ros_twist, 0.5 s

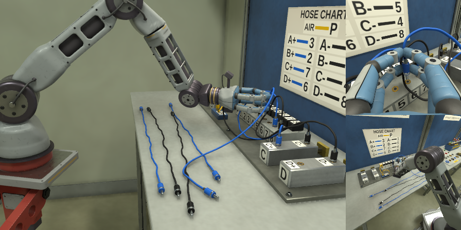R 532 -730 130, -18 -98 0, -98 18 -9, 0, tips 19 -6 148, 18 6 148, -18 18 146, -18 -7 147. Base. Camera -469 -620 402, 93 18 -32, 19 -98 0

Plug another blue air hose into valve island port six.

twist: {linear: {x: -0.005, y: -0.020, z: -0.019}, angular: {x: -0.01, y: 0.00, z: 0.00}}
gripper: {position: 0.000}
thumb: {thumb_x: 0.000, thumb_y: 0.000, thumb_z: 0.000}
index: {index_x: 0.000, index_y: 0.000, index_z: 0.000}
middle: {middle_x: 0.000, middle_y: 0.000, middle_z: 0.000}
ring: {ring_x: 0.000, ring_y: 0.000, ring_z: 0.000}
cmd_vel: {linear: {x: 0.000, y: 0.000}, angular: {z: 0.000}}
